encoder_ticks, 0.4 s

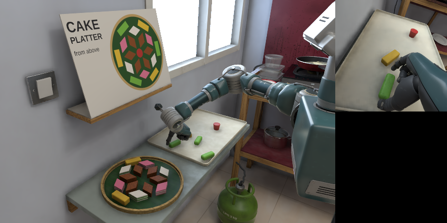R joints 92 44 -114 93 -116 100 -4, 557 -319 40, 32 -17 -93, -46 -89 0, 50, tips 15 2 125, 15 91 126, 6 44 74, -10 41 66, -21 39 60. Torso joints 624. Base. Camera 238 673 666, 31 -85 -42, -94 -34 1
3091,2554,748,3104,728,3188,1997,50,15,2,125,15,91,126,6,44,74,-10,41,66,-21,39,60,624,0,0,2048

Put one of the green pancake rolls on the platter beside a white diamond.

3070,2546,744,3087,717,3170,2003,50,15,2,125,15,90,126,6,44,74,-10,40,65,-21,39,59,624,0,0,2048
